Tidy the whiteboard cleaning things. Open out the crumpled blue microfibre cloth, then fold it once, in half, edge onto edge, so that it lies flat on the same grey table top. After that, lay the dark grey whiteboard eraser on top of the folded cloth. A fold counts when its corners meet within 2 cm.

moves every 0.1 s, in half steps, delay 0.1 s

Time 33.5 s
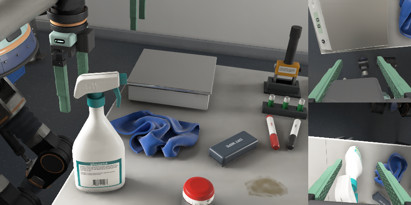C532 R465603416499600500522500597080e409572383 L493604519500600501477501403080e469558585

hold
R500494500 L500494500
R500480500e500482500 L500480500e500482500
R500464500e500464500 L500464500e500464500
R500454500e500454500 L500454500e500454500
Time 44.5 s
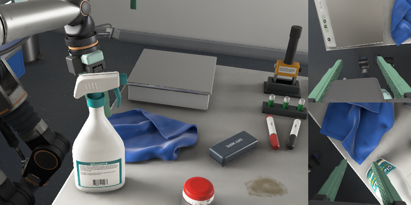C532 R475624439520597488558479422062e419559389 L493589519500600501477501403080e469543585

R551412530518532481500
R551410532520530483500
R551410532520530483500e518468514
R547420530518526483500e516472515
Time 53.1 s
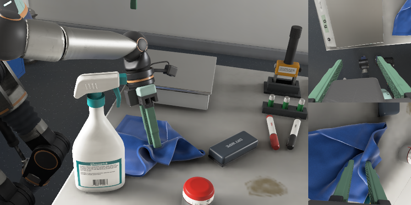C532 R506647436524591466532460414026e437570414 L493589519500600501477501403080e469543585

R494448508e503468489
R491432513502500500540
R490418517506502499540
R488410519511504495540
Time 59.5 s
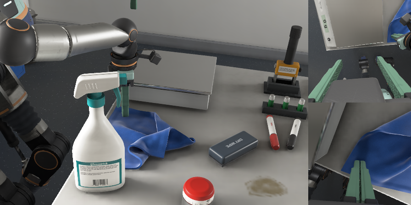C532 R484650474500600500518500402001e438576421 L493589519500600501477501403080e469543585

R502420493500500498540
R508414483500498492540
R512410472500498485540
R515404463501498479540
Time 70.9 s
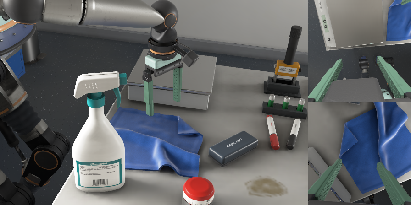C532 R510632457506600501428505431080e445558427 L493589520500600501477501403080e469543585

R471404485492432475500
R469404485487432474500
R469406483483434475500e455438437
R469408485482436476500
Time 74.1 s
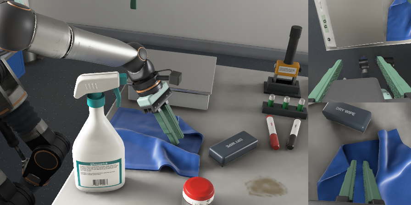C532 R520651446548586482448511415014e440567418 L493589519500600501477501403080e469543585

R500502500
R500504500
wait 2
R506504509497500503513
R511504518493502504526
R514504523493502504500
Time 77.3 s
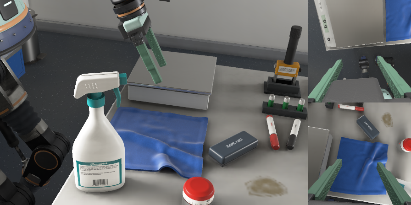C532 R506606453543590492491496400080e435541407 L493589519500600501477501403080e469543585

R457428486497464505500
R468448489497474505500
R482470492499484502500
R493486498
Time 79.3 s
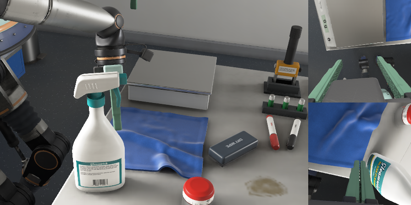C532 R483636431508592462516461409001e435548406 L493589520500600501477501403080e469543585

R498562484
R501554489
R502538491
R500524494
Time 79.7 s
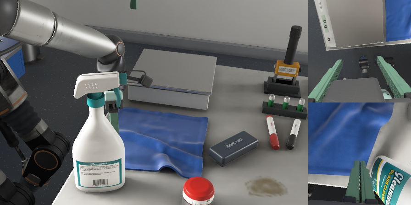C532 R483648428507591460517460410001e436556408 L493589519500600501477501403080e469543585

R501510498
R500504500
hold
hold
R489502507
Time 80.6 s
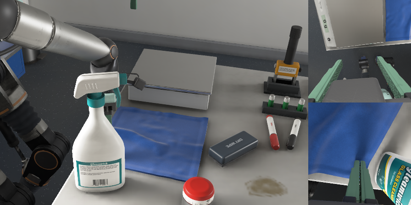C532 R479651430507591460516460410001e436557407 L493589520500600501477501403080e469543585

R492436508500500500540e495454487
R506416509505498497540
R516414513509498494540
R529410524516498488540
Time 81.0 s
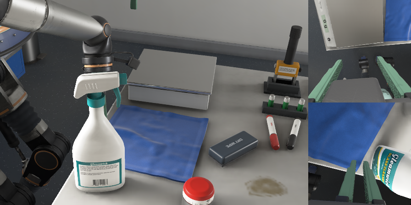C532 R476637433509592462516461409020e434550405 L493589520500600501477501403080e469543585

R537408534521496484540
R543404539524494482540
R545404538524494480538
R544406536524494480500
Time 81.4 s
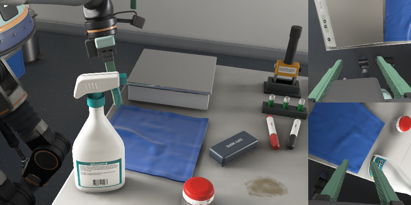C532 R484617440522595477515473405056e430541400 L493588520500600501477501403080e469543585

R545406538526494479500e483468490
R540416535522494482500
R536422530518494483500
R526444520514496488500
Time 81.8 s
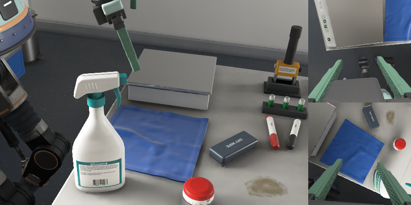C532 R494597448536593494516488402080e426534397 L493588519500600501477501403080e469543585

R516466513509498494500
R508486506
R503496503501500498500
hold
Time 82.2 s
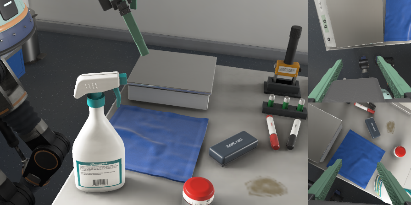C532 R497591450540592500517492402080e425533397 L493589519500600501477501403080e469543585

hold
R507510502500502500460
R516522506500506500460
R530542511501512498460
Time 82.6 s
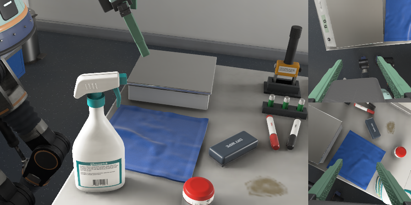C532 R497591451541591500516493402078e425533397 L493588519500600501477501403080e469543585

R543560516503516495463
R555574521503520495500
R560580524503522495500
R564586525502524493500
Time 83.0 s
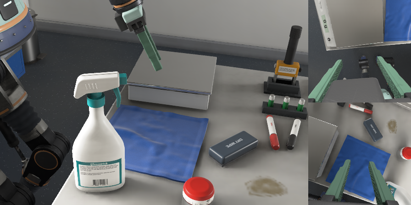C532 R508606455543590496503494400037e432539404 L493588519500600501477501403080e469543585

R564584523504524493500
R564586525504522493500e538552571
R564586523504522493500
R559582522504524491500
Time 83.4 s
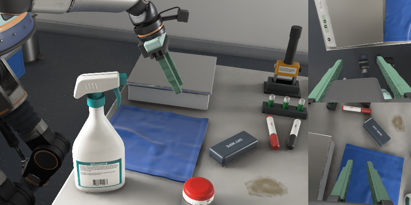C532 R519622460545589491488497401032e442550418 L493588519500600501477501403080e469543585

R554580517504522491500
R542574512502512493500
R530570505
R522558497500502498500
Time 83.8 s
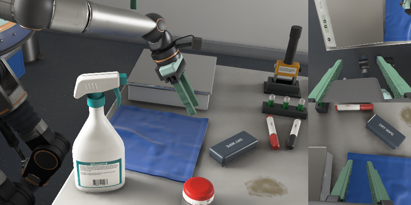C532 R532641464548587487473500404032e445563435 L493589520500600501477501403080e469543585

R516550496
R510536498
R506524499
R504510499
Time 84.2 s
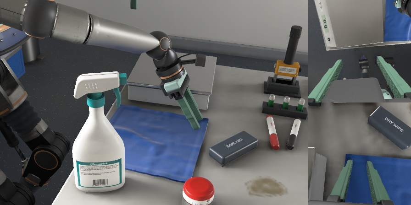C532 R535651463548587487473500404032e444572445 L493589520500600501477501403080e469543585

R502504500
hold
hold
hold
R500502500500500500490
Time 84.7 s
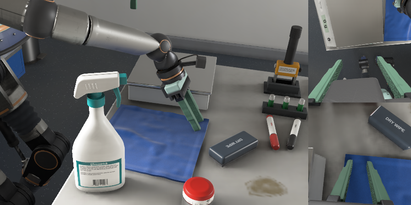C532 R535651463548586487473500404032e444573447 L493588519500600501477501403080e469543585

R500502500500500500490
R500502498500500500490
R500502498500500500490
R500502498500500500490
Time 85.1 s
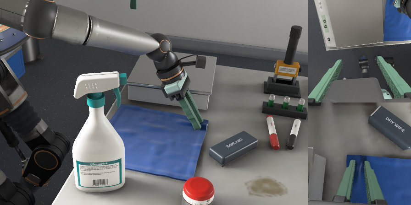C532 R535651463549586487473501404016e444573447 L493589520500600501477501403080e469543585

R500502500500500502494
R500502498499500502495
hold
R498502499500500500500
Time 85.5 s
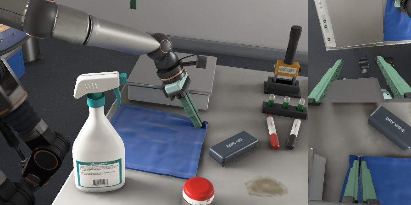C532 R535651463548587486473500404004e444573447 L493589520500600501477501403080e469543585

hold
R500502500500500500490
hold
hold
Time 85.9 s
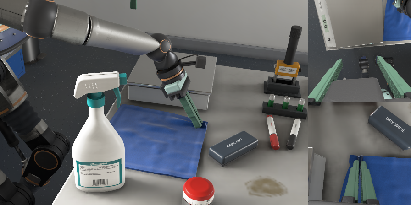C532 R535651463548587487473500404004e444573447 L493588520500600501477501403080e469543585

hold
R499492496
R498480490
R495462479
R493450471
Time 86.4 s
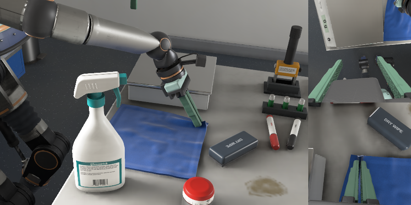C532 R535650463548587487473500404004e445571444 L493589520500600501477501403080e469543585

R489446457494502500500
R486452446487504499500
R484464438481504499500
R482476430479506497500
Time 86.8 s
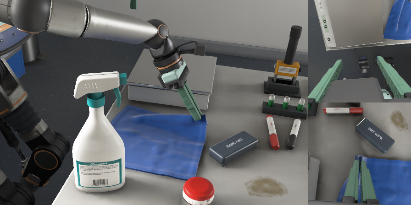C532 R532639454549585482472496404004e445563431 L493589519500600501477501403080e469543585

R484492428477508498500
R486506427475508498500
R487520433474506496500
R489530441477506498500
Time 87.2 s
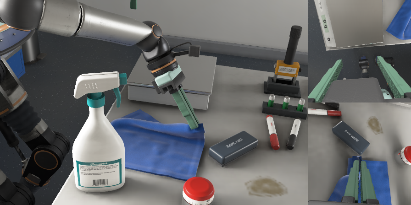C532 R529637438549580465467480408004e443560424 L493589519500600501477501403080e469543585

R491528457483504498500
R496516474489502499500
R497508488
hold
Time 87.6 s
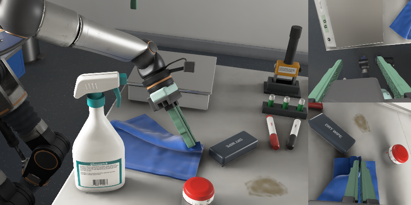C532 R527642428549574454464469412004e443563424 L493589520500600501477501403080e469543585

R500500500
hold
hold
R501506496
R502512491
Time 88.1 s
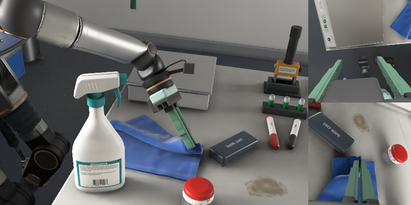C532 R527642428549574454464469412004e443563424 L493589519500600501477501403080e469543585

R505520486498500500500
R506524482
R504520484
R503512489
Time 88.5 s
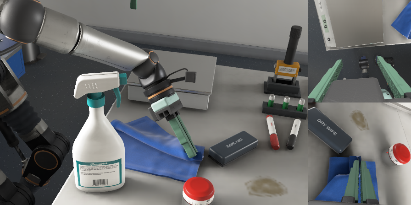C532 R528646425549573453464468412004e443566425 L493589520500600501477501403080e469543585

R501506496
hold
hold
R500500500500502500528
hold
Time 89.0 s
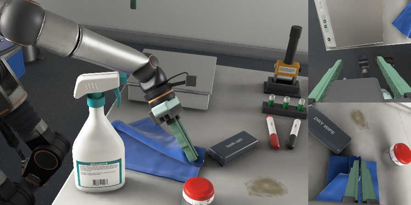C532 R528648424549573453464468412004e442568425 L493589519500600501477501403080e469543585

hold
hold
hold
hold
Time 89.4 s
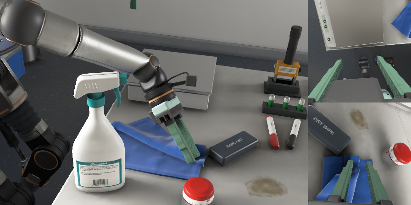C532 R528647424549573453463468413031e442568426 L493589519500600501477501403080e469543585

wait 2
R500490498
R499476496
R498454492500500498500e500460477
R494436491500498500540
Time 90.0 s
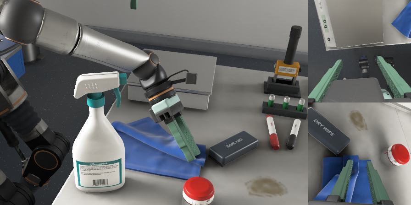C532 R528645423549573453463468413032e442566424 L493589519500600501477501403080e469543585

R483424498503494503540
R470422512506490509540
R455426528511482512537
R443430543515476517500
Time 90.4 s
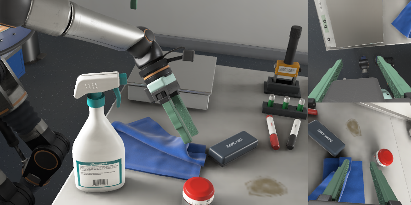C532 R524630424549575456468469410052e440553415 L493589519500600501477501403080e469543585

R436432549517474518500
R437434551518472516500
R435434552518472516500e458452455
R436436549516472515500
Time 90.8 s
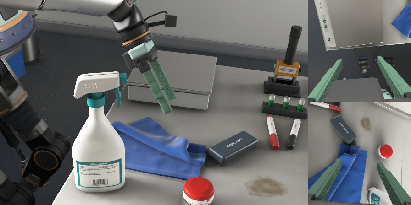C532 R511615433547585475489478403080e432541403 L493589520500600501477501403080e469543585

R440438548516474513500
R448448540515478509500
R464462528512484507500
R478478518507488504500
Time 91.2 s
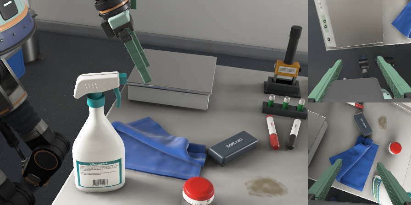C532 R500603442543590492507488401080e424534396 L493589520500600501477501403080e469543585

R490490511
hold
hold
hold
